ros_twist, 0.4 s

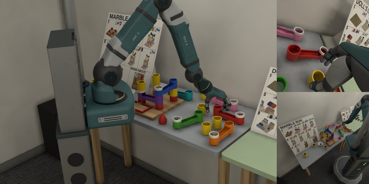R 538 93 91, 1 18 -98, 100 -9 0, 56, tips 15 11 125, 21 82 126, 4 83 125. Base. Camera -5 -1346 855, 12 91 -40, 99 -16 -6

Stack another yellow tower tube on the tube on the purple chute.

twist: {linear: {x: 0.008, y: -0.017, z: -0.006}, angular: {x: -0.01, y: 0.00, z: -0.04}}
gripper: {position: 0.056}
thumb: {thumb_x: 0.000, thumb_y: 0.000, thumb_z: 0.000}
index: {index_x: 0.000, index_y: 0.000, index_z: 0.000}
middle: {middle_x: 0.000, middle_y: 0.000, middle_z: 0.000}
cmd_vel: {linear: {x: 0.000, y: 0.000}, angular: {z: 0.000}}
